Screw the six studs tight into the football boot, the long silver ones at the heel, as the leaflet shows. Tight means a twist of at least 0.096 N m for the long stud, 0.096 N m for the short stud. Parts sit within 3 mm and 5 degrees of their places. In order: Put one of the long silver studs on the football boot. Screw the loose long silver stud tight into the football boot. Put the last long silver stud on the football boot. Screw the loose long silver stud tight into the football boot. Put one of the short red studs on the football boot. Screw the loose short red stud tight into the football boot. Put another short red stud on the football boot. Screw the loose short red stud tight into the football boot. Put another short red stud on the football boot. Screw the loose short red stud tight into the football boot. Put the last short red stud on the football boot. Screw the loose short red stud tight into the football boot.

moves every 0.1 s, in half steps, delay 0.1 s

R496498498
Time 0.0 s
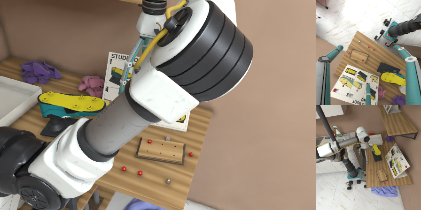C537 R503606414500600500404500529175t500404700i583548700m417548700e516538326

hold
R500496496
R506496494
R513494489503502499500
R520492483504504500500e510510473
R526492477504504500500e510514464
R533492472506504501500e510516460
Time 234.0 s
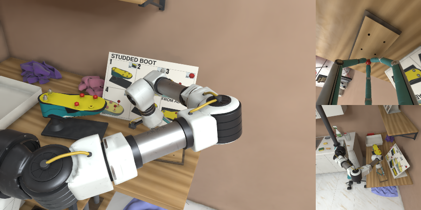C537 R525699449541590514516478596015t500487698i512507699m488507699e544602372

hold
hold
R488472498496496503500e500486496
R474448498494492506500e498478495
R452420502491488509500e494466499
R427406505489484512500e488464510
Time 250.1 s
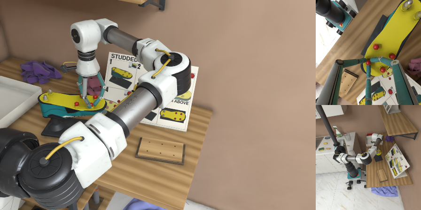C537 R448666463500600500522500598015t500487699i512506699m488508699e517594407

R496496498500666500500t500513495i481492492m519487492
R497496496500666500500t500514495i481491492m520487491
R497498496500666500500
R499496497500666500500i480490492e498476492
R498496499500666500500e495472493
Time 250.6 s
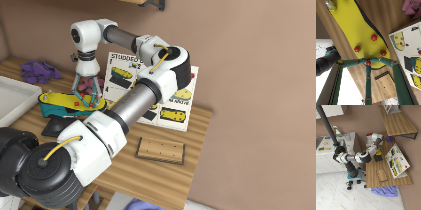C537 R448667463500600500599500512014t500488698i512507699m488508699e516588406

R498496499501666498500e493468492
R496496498501668498500
R497496496500668500500
R496496498500666500500i479492491m519486491
R496496498500666500500e490470493
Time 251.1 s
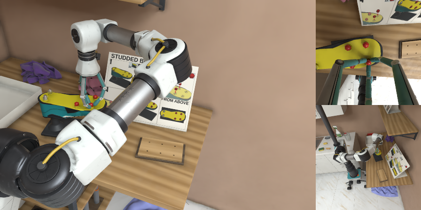C537 R448667463500600500563500422014t500487698i512506699m488507699e514583405

R496496498500666500500e488466493
R496496498500666500500e486464493
R495496497500666500500e486466493
R495496497500666500500e484466492
R495496497500666500500e482464491
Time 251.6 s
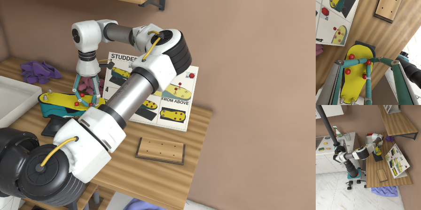C537 R448667463500600500448500415014t500487699i512507699m488507699e511575403

R496496500500666500500
R496496500500666500500
R496496500500650500500t500511496i485494494m515491494
R496496500500568500500t500504499i495498498m505497498
R496496500500470500500t500499500i501500500m499500500
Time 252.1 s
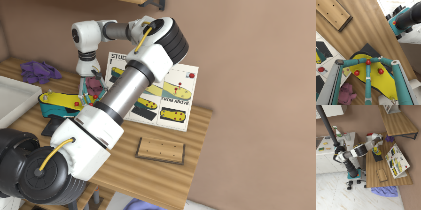C537 R448667463500600500400500497014t500487699i511507698m488506699e508569401

R496496500500392500500t500499500i501501500m499501500e519530508
R498496499500354500500t500499500i501501500m499501500e523538508
R498498499500340500500t500499500i502501500m498502500e523540508
R498498499500336500500t500497500i503502500m496502500e523542508
R498500499500334500500t500498499i502501500e520542509
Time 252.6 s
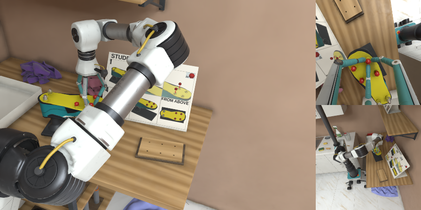C537 R448666463500600500415500447020t500483699i514508699m486508699e510573402

R498500499501334498500t500498500i502501500m498501500e519540508
R499498497503334499500m499501500e520538506
R499498497500334500500i502501500e517538507
R498496499500334500500t500499500e515536506
R496498498500334500500e512536507
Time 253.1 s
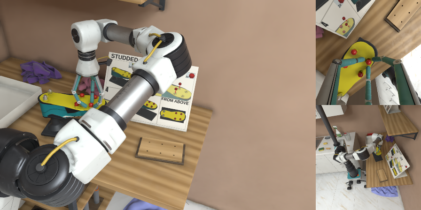C537 R448666463500600500510500401027t500480699i517510699m482510699e513580404

R496498500500334500500e512536507
R496498498500334500500e511532506
R498498499500334500500e511532506
R498498499500334500500e512530504
R498498499500334500500e509530505
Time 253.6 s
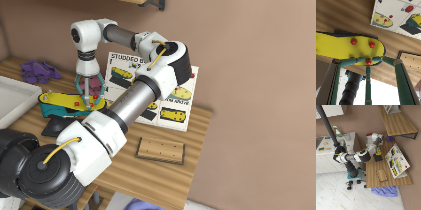C537 R448666463500600500594500466029t500479699i518510699m482510699e515586405

R497498496500334500500e510528503
R496500498500334500500e509530505
R498500499500334500500e507526504
R496498498500334500500e505524503
R496498498500334500500t500502500i499499500m502499500e504526505
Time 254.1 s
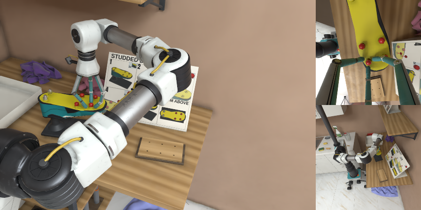C537 R448666463500600500564500577029t500479699i518510699m482510699e516592407

R496498498500334500500t500504500i494496500m504498500e505524503
R497496501500342500500i493496500m504498500e505524503
R496496498500382500500t500504500i497498500m504498500e504516502
Rt500504500i497499500m504498500
Rt500504500i501500500m501500500
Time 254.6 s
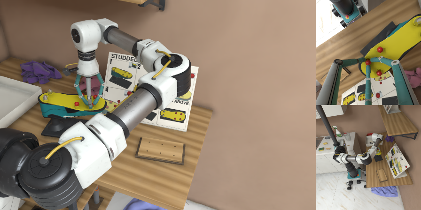C537 R448666463500600500469500595018t500484699i513507699m486508700e517596407

Rt500504499i493496498m507496498
Rt500510496i486491494m515492494
Rt500515494i480488491m522488490
R498498499500508500500
R498498499500550500500t500512496i484491494m518491493
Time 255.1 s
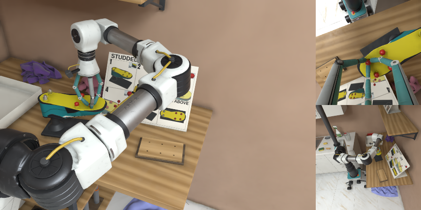C537 R448667463500600500462500593014t500486699i511506699m487506699e517596407

R498498499500598500500t500509497i487493495m515493494
R498498499500636500500e500484496
R496498498501656498500i486494495m513491495
R496496498501662498500i484494494m514490494
R496498498500666500500t500511496i482493493m516489493
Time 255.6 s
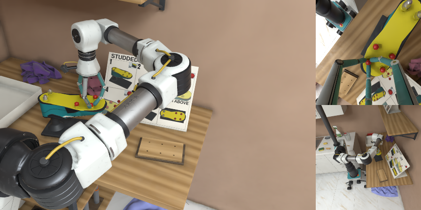C537 R448666463500600500522500598015t500486699i512505699m488508699e517594407

R498498499500666500500t500513495i480492492m518488492e499478493
R498496499500666500500t500514495i480491492m520487491
R496496498500666500500t500513495
R496498498500666500500
R496498498500666500500e497476494
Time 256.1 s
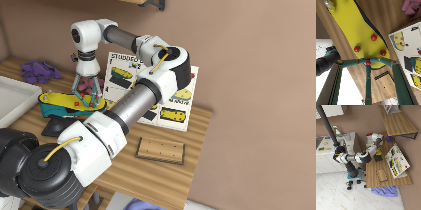C537 R448667463500600500597500523014t500487698i511506699m488508699e516589406

R496498498500666500500e495472493
R496496498501666498500i479491491e493468492
R496498498500666500500e493472492
R496498498500666500500
R496498498500668500500
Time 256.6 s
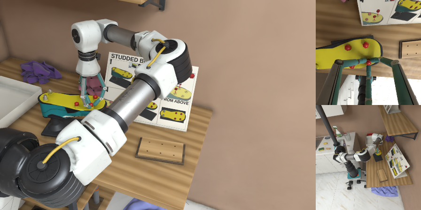C537 R448667463500600500563500423014t500487698i512506699m488508699e514583405

R496496498500668500500i479492492m519486491
R496496498500666500500e488468493
R496498498500666500500i478492491e486464493
R496498500500666500500
R496498500500666500500
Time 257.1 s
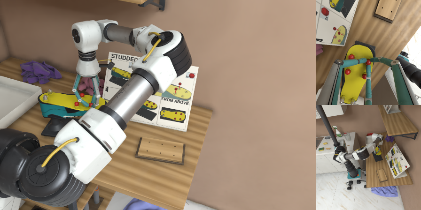C537 R448667463500600500458500409014t500487698i511506699m488507699e512577403

R496498500500666500500
R496498500500666500500
R496496500500650500500t500510497i483494494m514490494e478462491
R496496500500570500500t500503499i494498498m505497498
R497496501500476500500t500499500i501500500m500501500
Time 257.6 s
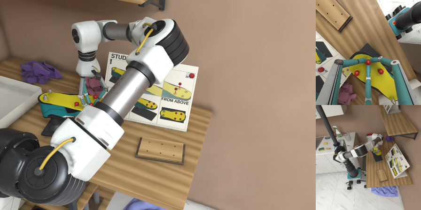C537 R448667463500600500400500505014t500486698i511506699m488507699e507569401

R497498501500400500500i501501500m499501500
R498498499500364500500t500499500i501502500m499501500
R498498499501350498500t500499500i501501500m498501500
R498498499501346498500t500498500i502501500m497502500e521538507
R498498499500344500500e519536508
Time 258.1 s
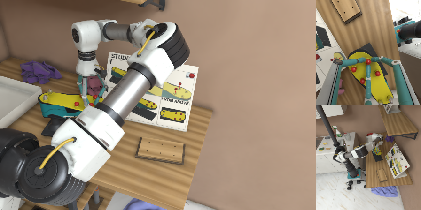C537 R448667463500600500412500452020t500483699i514508699m486508699e510574403

R498498499500342500500t500500499e517536507
R498498499500342500500t500499500i502501500m498501500e517536507
R499500497500342500500t500498501i502501500e515536506
R498498499500344500500i502501500e515534506
R496498498500344500500t500498500e513532505
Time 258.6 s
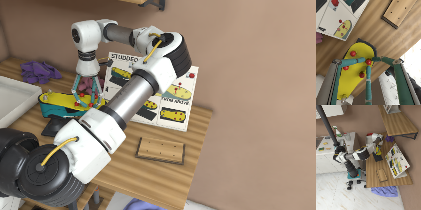C537 R448667463500600500499500400026t500481699i517510699m483510699e513580404

R496498498502344501500t500499500
R497498496500344500500
R498498499500344500500
R498498499500344500500e509528505
R498498499500342500500e507524504
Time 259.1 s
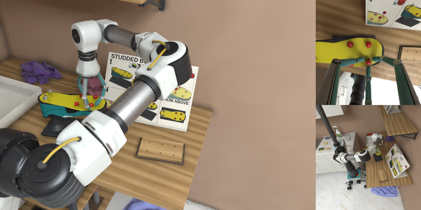C537 R448667463500600500587500450028t500479699i518510699m482510699e515586405

R496498498500342500500e507524504
R496498498500342500500e507524504
R496498498502344501500
R496498498500344500500
R497498496500344500500t500502500i498499500m502499500
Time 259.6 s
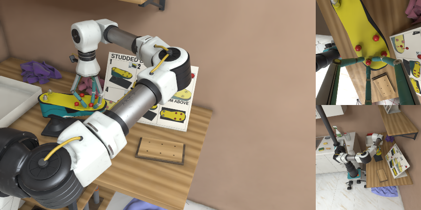C537 R448667463500600500586500551028t500479699i518510699m482510699e516590406

R498498499500342500500t500504500i496498500m504498500
R498498499500350500500e506520501
R498498499500390500500t500504500i496498500m504498500
R496498498500436500500t500504500i496498500m503498500
Rt500504500m503498500
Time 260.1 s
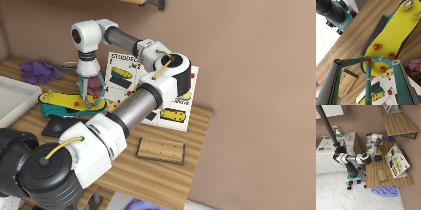C537 R448667463500600500498500600018t500484699i513508699m487508699e517595407

Rt500502499i496497498m504498498
Rt500508497i489492495m513493495
Rt500514494i482488491m520489491
R496496498500508500500t500518493i478486489m525487489
R497496496501546498500t500524490i471482485m532483484
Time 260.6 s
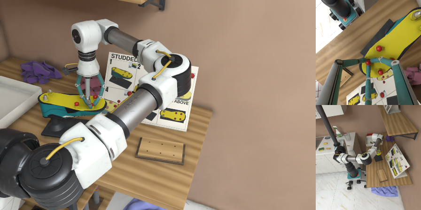C537 R448667463500600500491500600015t500486698i511507699m488507699e517595407

R498496499501590498500t500524490i470481484m533482483
R498496499500626500500i469481484
R496496498500644500500e501482494
R496496498500650500500e499476493
R496496498500652500500
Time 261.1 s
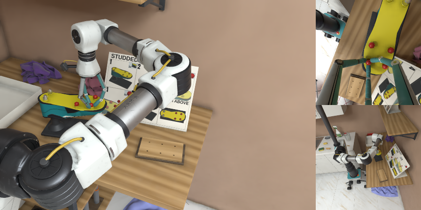C537 R448667463500600500554500584013t500487698i511507698m489507698e517592406

R496496498500652500500
R496496498500652500500
R496496498500652500500e496478495
R496496500500654500500
R496496498500654500500
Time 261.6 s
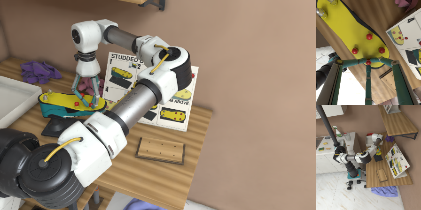C537 R448667463500600500600500497013t500487698i512507698m489507698e516588406

R496496498500654500500
R498496499500652500500e495474493
R496496498500652500500i467482484
R498496499501652498500
R496496498500654500500
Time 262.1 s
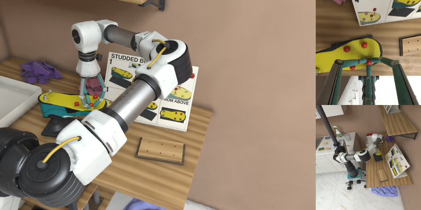C537 R448667463500600500549500413013t500487698i512507699m489507698e514583405

R496496498500654500500e490470493
R496494498500654500500
R497494496500652500500
R497494496500652500500
R497494496500652500500e484466492
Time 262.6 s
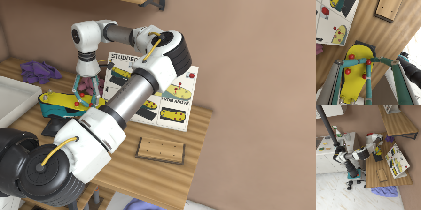C537 R448667463500600500459500409013t500487698i512507699m490507698e512578404

R496494498500650500500
R496494498500634500500
R496496498500614500500
R497496496500590500500t500523491i465485483m530479484
R497494496500570500500i463488483m527477484
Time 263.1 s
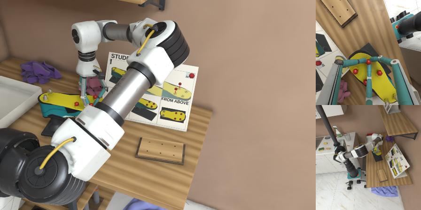C537 R448667463500600500401500487013t500487698i514503699m493510698e509571402

R497494496500544500500i462490483m525476485
R497496496500524500500i461491483m524475485
Ri461492483m524474484
R496496498i462493483m525472483
hold
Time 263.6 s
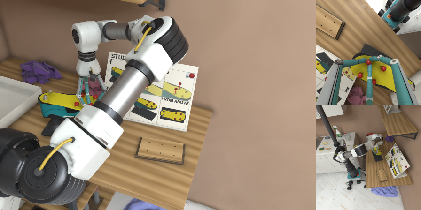C537 R448667463500600500401500512013t500487698i513502698m492510699e508569401

Ri462495483m524471483
hold
Rt501523491i461496483m524469483
R496496498500504500500
R496496500500510500500t501523491m524468483
R496496500500514500500
Rt501523491i461496483m524468482
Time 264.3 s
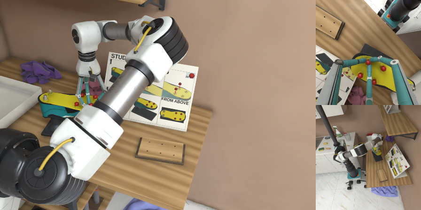C537 R448667463500600500401500513013t500487698i512504698m491510699e508569401

hold
Rt501523491m523467482
Rt501524491i470487485
Rt500524491i500483498m527500491
Rt500519494i507487502m523504494
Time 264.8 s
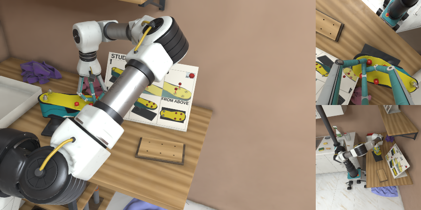C537 R449667463500600500402500518019t500489697i479505686m492487693e508569401

Rt500492503i531512512m487514506
Rt500488502i532513509m484515505
R489494494t500494501i526509508m490511504
R493492492t500494500i530509508m497512501
R497484496i515499502
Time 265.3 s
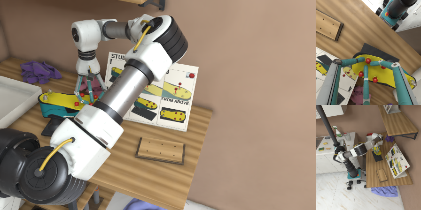C537 R447666463500600500402500518025t500481699i512514699m481503699e507569401

R499478497i505497500m499507500
R499482497m499502500
Ri497499499
R498492499
hold
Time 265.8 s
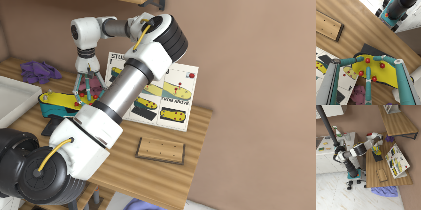C537 R448664462500600500402500518033t500477699i520512699m480511699e508568401

hold
hold
R489474474500472500500t500497500i503501500m497502500
R480450444500442500500t500491500i508504500m492505500
R468436402500408500500t500487500i511506500m489506500e530476457
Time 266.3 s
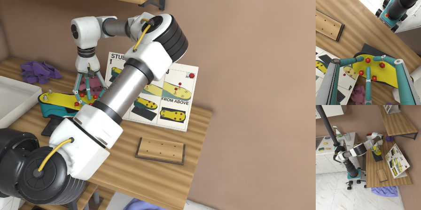C537 R447663462500600500401500516035t500476699i521512699m480512699e508568400

R458440369501388498500t500491500
R454458360501386498500
R457476371498396499500
R470490412498428499500
R483496450
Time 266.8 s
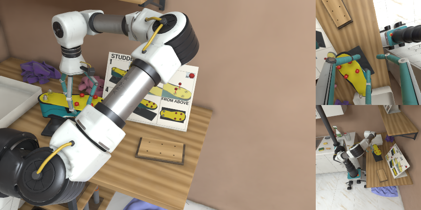C537 R441653440500600501413500450059t500464699i531518699m469518699e514563392

hold
R495498493
hold
hold
hold
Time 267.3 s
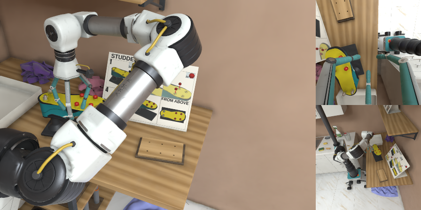C537 R439653434500600500423500436060t500464699i531518699m469518699e515564391

hold
hold
hold
hold
hold
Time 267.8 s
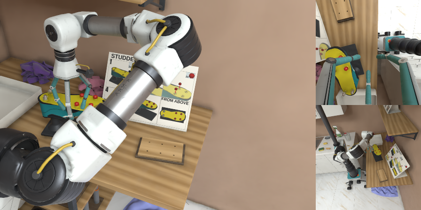C537 R439653434500600500423500436060t500464699i531518699m469518699e515564391

done
